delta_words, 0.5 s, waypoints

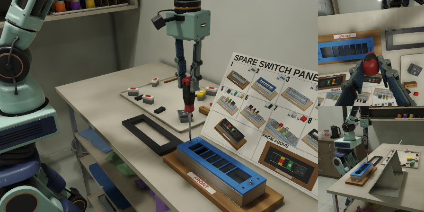R 62 286 729, 0 100 1, -69 -1 73, 31. Base. Camera 545, -2 44 90, 100 6 0

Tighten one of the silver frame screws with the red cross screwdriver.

R right 1 up 4 ccw 19 close 9 B500500500
